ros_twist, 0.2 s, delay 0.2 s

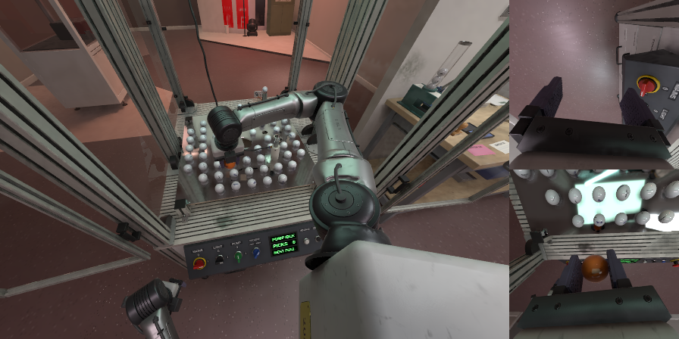R 332 -460 1098, 10 -18 -98, -88 -48 -1, 40. L 446 -52 809, 0 0 -100, 0 -100 0, 94. Base. Head -80 50. Camera 173 -76 1532, 11 -63 -77, -98 -17 0

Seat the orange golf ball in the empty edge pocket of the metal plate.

right_twist: {linear: {x: -0.001, y: 0.000, z: 0.002}, angular: {x: 0.00, y: 0.00, z: 0.00}}
right_gripper: {position: 0.030}
left_twist: {linear: {x: 0.000, y: 0.000, z: 0.000}, angular: {x: 0.00, y: 0.00, z: 0.00}}
left_gripper: {position: 0.094}
cmd_vel: {linear: {x: 0.000, y: 0.000}, angular: {z: 0.00}}
head: {pan: 0.00, tilt: 0.00}
